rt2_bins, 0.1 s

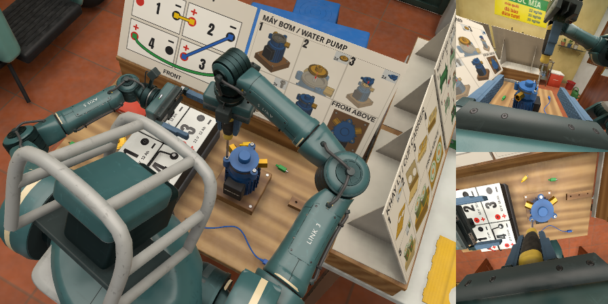R 438 20 315, 1 0 -100, 7 -100 0, 29. L 466 128 243, 0 -100 0, -100 0 0, 110. Base. Camera -98 -231 1163, 48 22 -85, 47 -88 3

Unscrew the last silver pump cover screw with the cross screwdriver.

0 128 128 129 128 128 125 255 128 128 128 128 128 128 0 128 128 128
